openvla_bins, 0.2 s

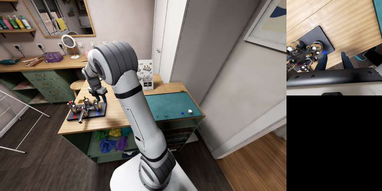R -299 36 706, 1 74 68, 96 19 -22, 42. Base. Head -31 43. Camera 657, 0 -74 -68

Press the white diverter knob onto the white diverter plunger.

166 131 131 128 128 128 97 128 128 128 128 128
